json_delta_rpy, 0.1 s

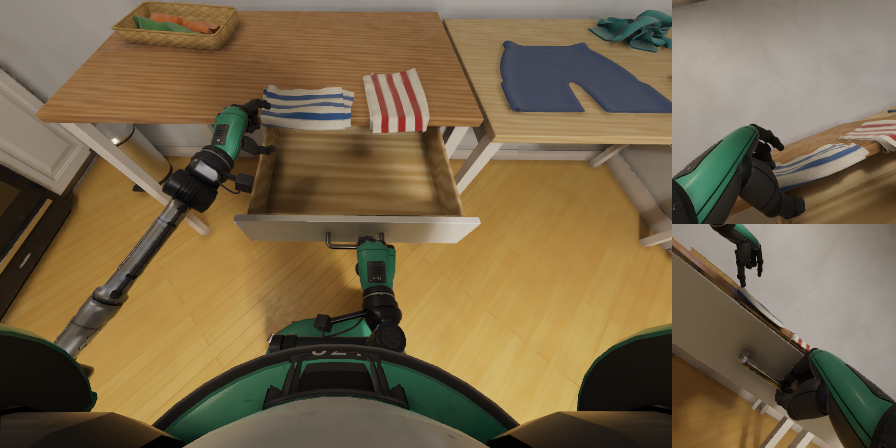R 350 -63 725, 63 0 -78, 78 1 63, 0, tips 15 43 123, 17 53 125, 7 45 63, -10 43 56, -22 42 51. L 576 153 875, 69 -42 -59, -65 0 -76, 50, tips 15 -2 125, 15 -91 126, 7 -44 75, -10 -40 66, -22 -39 59. Base. Head 0 52. Camera 150 0 1223, 46 0 -89, 0 -100 0

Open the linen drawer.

{"right": {"position": {"x": -2.0, "y": -0.3, "z": 2.9}, "grip": 0.01}, "left": {"grip": 0.51}}
